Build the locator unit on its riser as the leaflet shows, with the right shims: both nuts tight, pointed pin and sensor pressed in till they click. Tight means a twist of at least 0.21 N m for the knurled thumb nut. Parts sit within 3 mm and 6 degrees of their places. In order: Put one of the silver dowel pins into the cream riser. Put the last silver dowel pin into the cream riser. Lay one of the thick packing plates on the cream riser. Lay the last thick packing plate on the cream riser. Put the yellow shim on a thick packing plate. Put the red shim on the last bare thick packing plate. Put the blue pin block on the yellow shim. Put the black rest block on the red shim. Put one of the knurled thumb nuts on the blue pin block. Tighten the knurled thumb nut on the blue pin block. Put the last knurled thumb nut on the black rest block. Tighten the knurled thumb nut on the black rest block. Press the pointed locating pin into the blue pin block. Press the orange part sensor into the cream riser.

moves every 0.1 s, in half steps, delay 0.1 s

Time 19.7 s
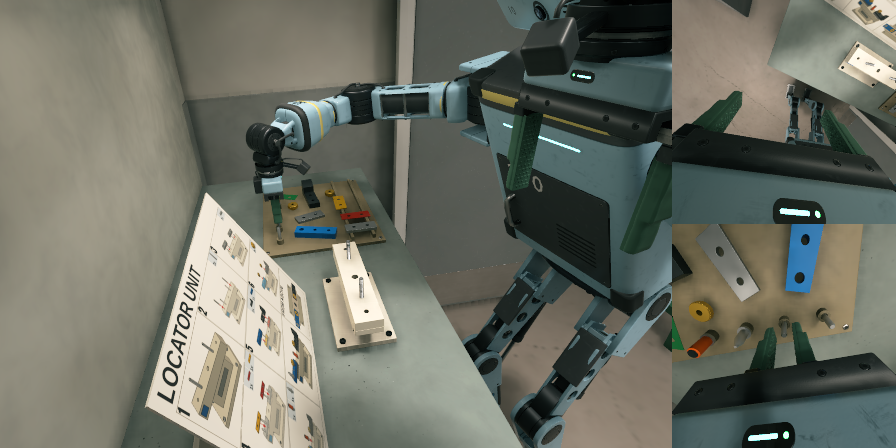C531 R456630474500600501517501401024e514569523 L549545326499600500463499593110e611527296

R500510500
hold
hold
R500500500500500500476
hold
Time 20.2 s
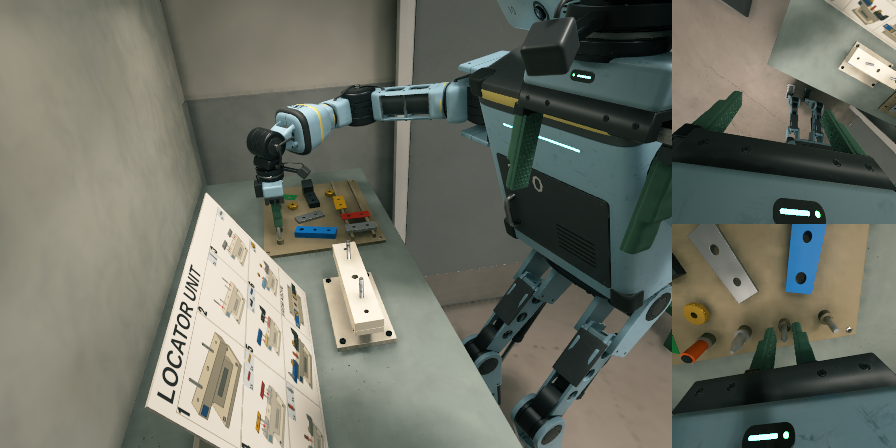C531 R456632474500600500517500401024e514570523 L549545326499600500463499593110e611527296

hold
hold
hold
hold
R500482500
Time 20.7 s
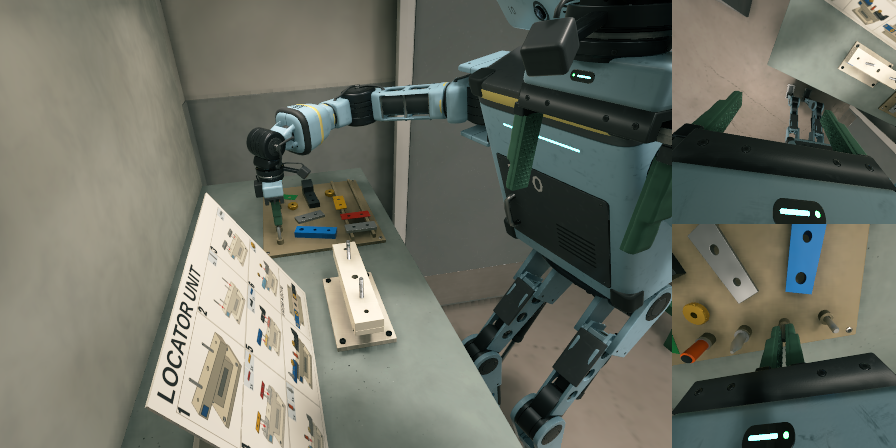C531 R456632474500600500517500401007e514570523 L549545326499600500463499593110e611527296

R502462496
R509446484
R518440469e494472494
R529440447e491470486
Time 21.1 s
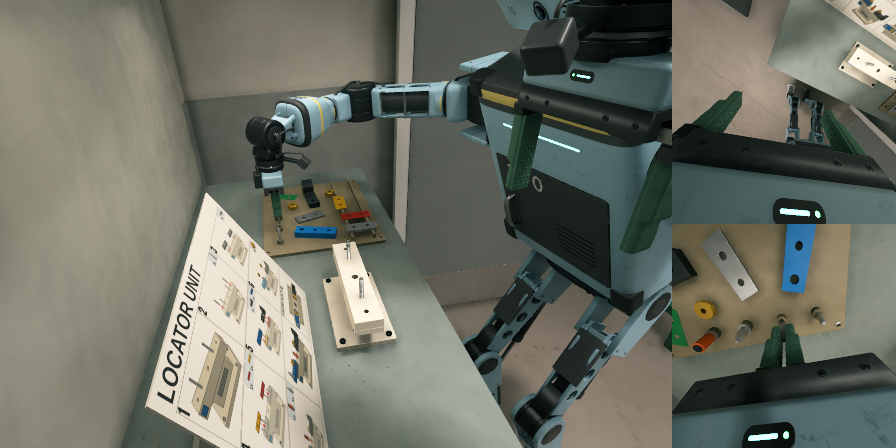C531 R457623471500600500517500401007e514567524 L549545326499600500463499593110e611527296

R537444430500500500500
R542448418
R542454414
R546460412
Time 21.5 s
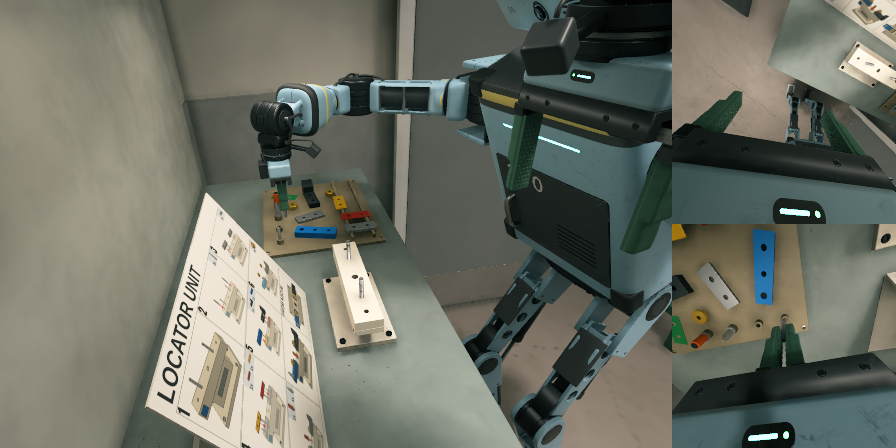C531 R465612456500600500517500401007e511562519 L549545326499600500463499593110e611527296

R546464412
R546466412
R546470410
R546474408
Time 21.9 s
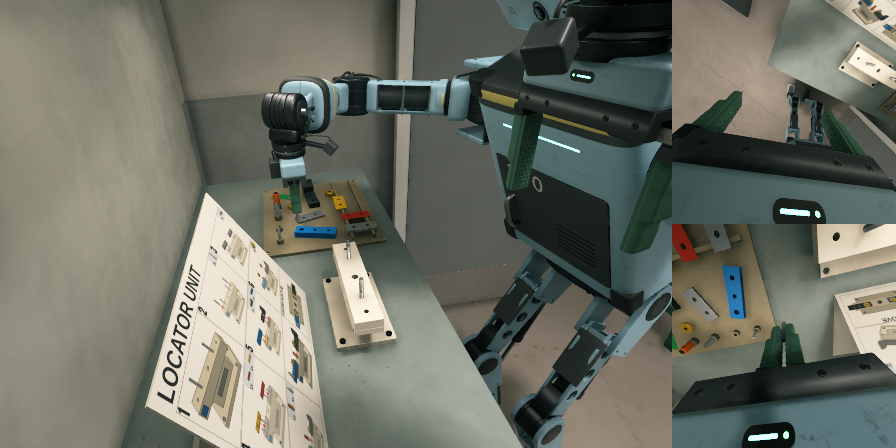C531 R475604437500600500517500401007e507559508 L549545326499600500463500593110e611527296

R548476408e489480431
R548478408500500502500
R549480406
R549486406
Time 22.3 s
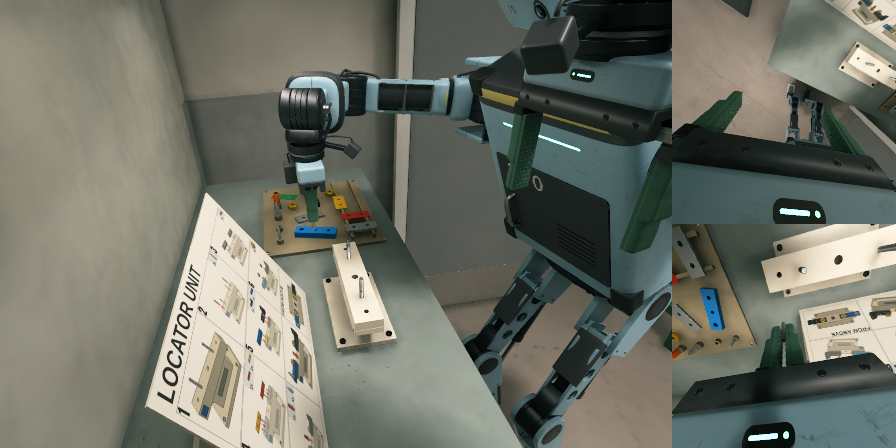C531 R486599417499600500517500401007e505555493 L549545326499600500463500593110e611527296

R549488406
R551492406
R549496406
R549504406
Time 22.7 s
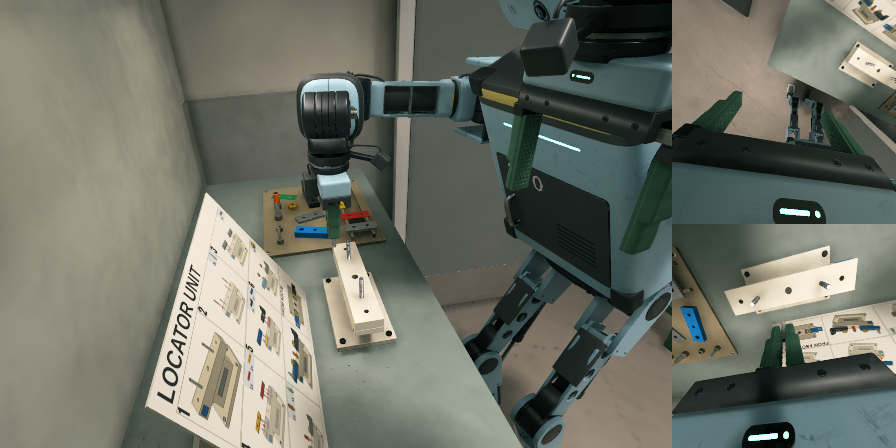C531 R497597397500600500517500401007e506554475 L549545326499600500463500593110e611527296

R548514408
R542526418
R535536432
R524544455
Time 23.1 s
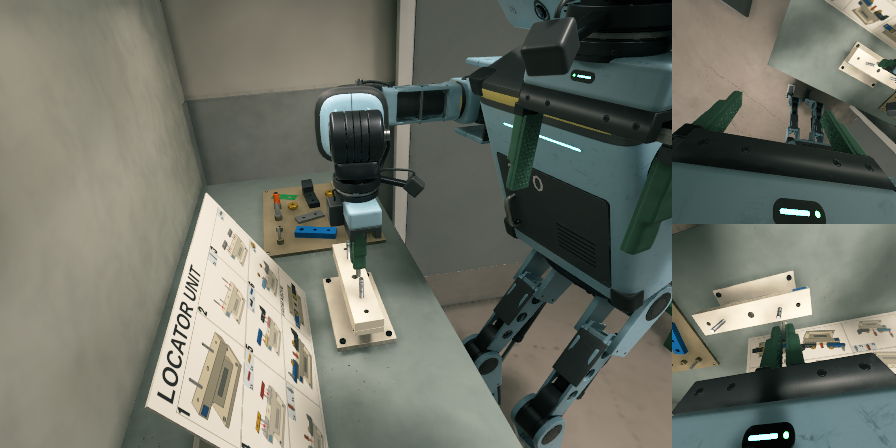C531 R506601379500600501517501401007e510554456 L549545326499600500463499593110e611527296

R513546477
R504536492
R500524498
R498510500
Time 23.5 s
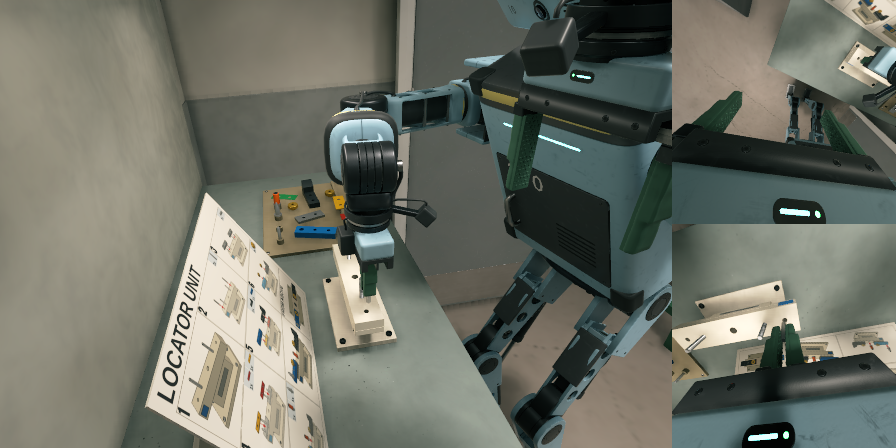C531 R509609374500600500517500401007e512559451 L549545326499600500463500593110e611527296

R498504500
R500502500
hold
hold
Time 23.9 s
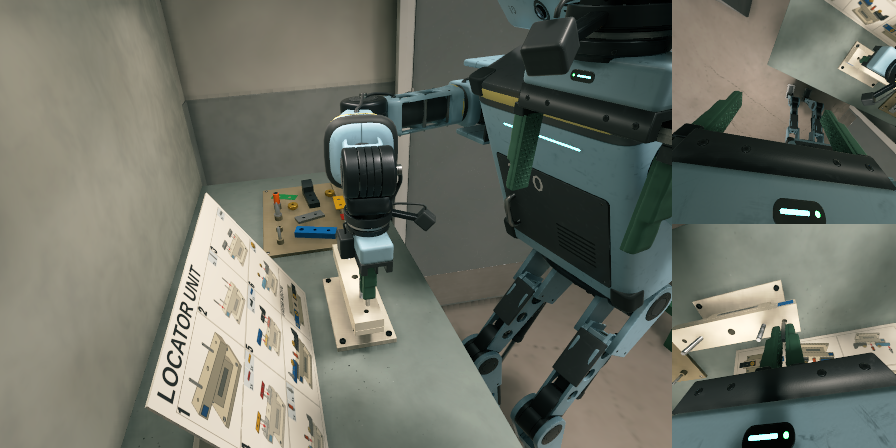C531 R509610374500600500517500401007e512560451 L549545326499600500463499593110e611527296

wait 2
R498508500
R496516500
R496516500
R498512500
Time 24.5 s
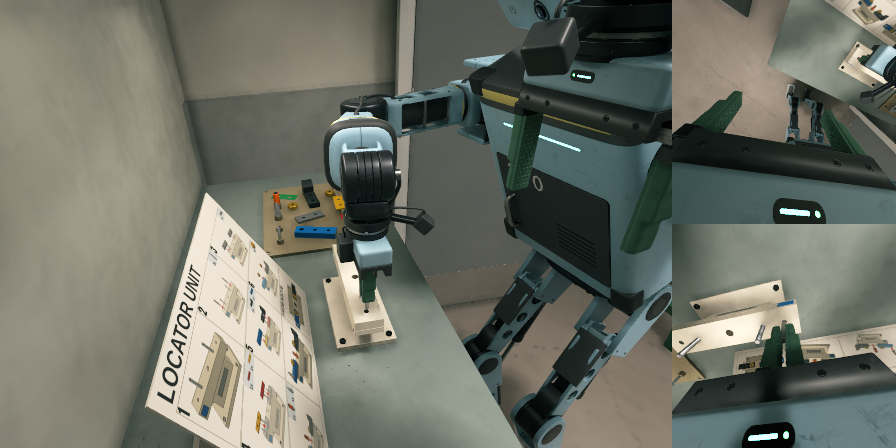C531 R508612374500600500517500401007e512560451 L549545326499600500463499593110e611527296

R500510500
R500510500
hold
hold
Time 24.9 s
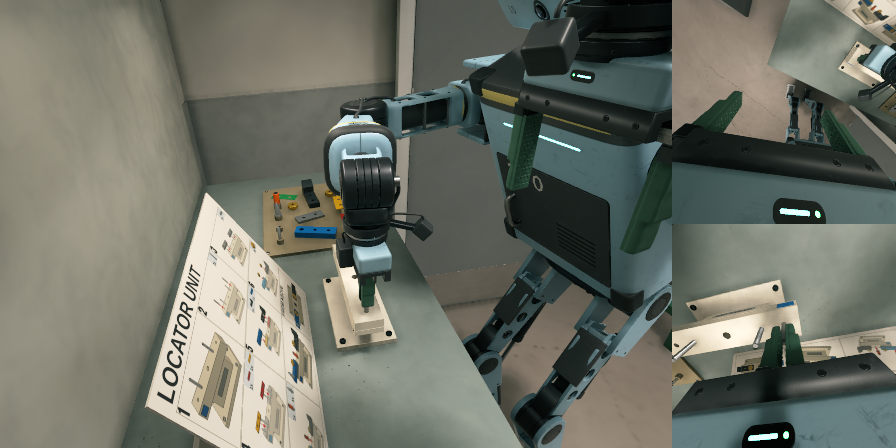C531 R508614374500600500517500401007e512562451 L549545326499600500463499593110e611527296

hold
R500508500
R500516500
R500518500
R500514500
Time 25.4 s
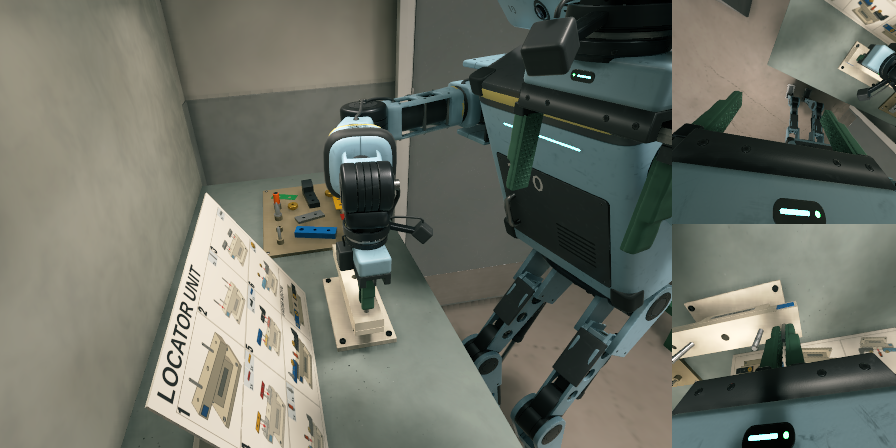C531 R508616374500600500517500401007e512563451 L549545326499600500463499593110e611527296

R500508500
hold
hold
R500502500500500500512
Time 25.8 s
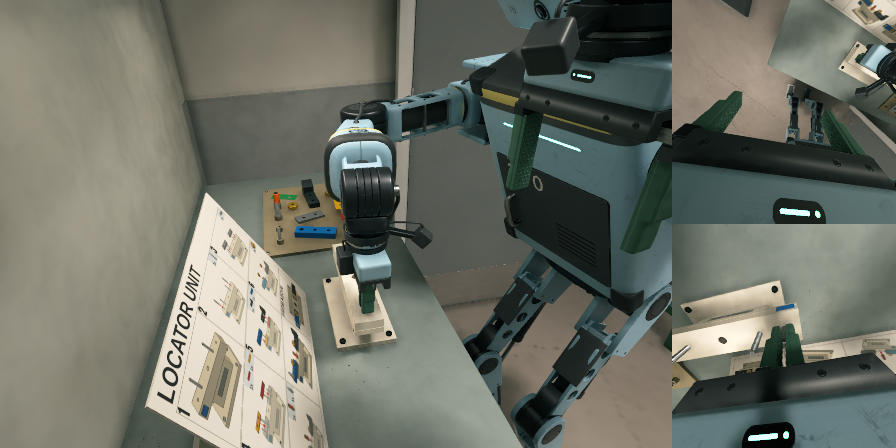C531 R508618374500600500517500401007e512564451 L549545326499600500463499593110e611527296

hold
hold
hold
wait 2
R500482500
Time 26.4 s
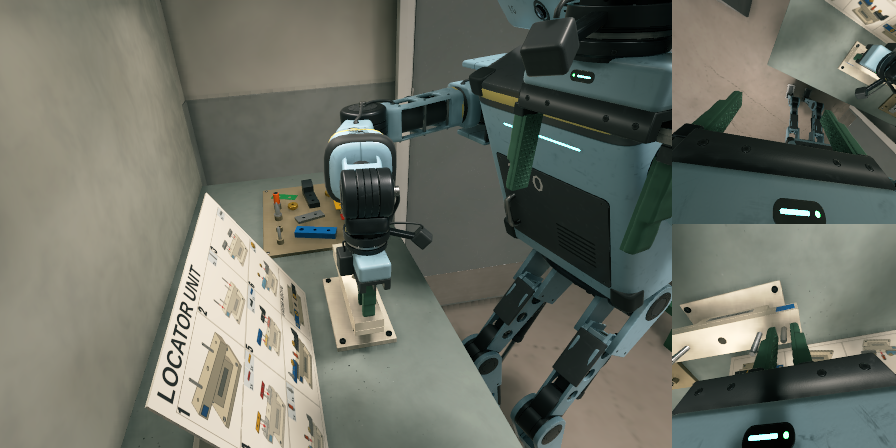C531 R508618374500600500517500401019e512564451 L549545326499600500463499593110e611527296

R500462504
R493444514
R483440529500500500505
R467450557
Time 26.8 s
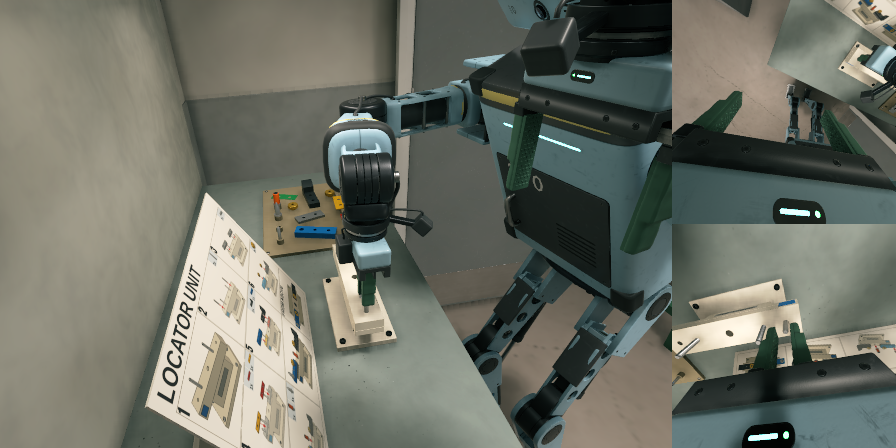C531 R508611375500600500517500401019e512560452 L549545326499600500463499593110e611527296

R454468580
R448486592
R445496594
R445502594
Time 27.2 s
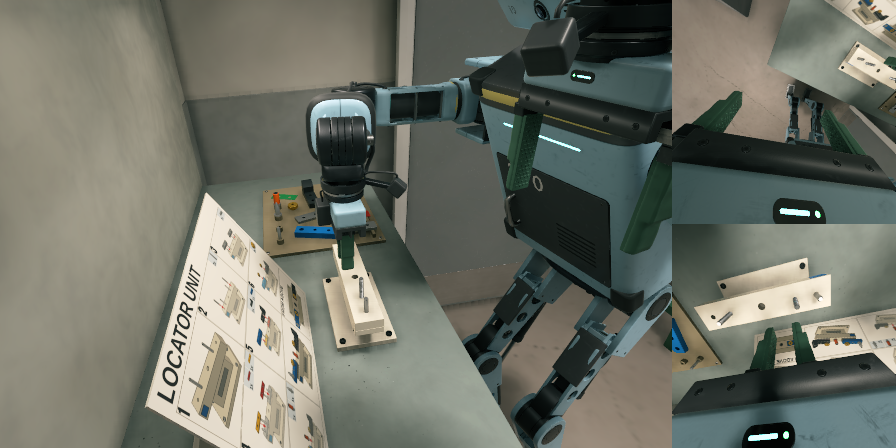C531 R499603390500600499517500401024e507557467 L549545326499600500463499593110e611527296

R445506594
R445510594
R445514596
R445516596e502502574
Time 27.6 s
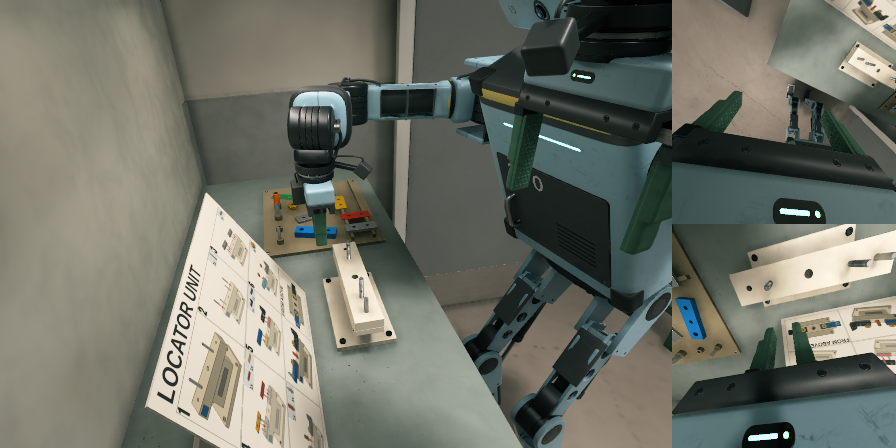C531 R487604410499600500517500401024e504558485 L549545326499600500463499593110e611527296

R446518592
R446520592500500498500
R448524592
R445528594
